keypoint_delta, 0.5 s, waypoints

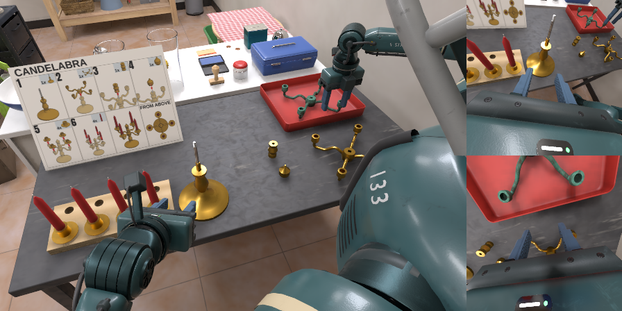R 298 530 740, 0 100 1, 97 0 26, 55. L -118 448 312, 12 57 81, 99 0 -14, 44. Base. Camera 635, -2 71 70, 100 3 0

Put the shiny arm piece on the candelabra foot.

R526508381500500497499500499 L500500500
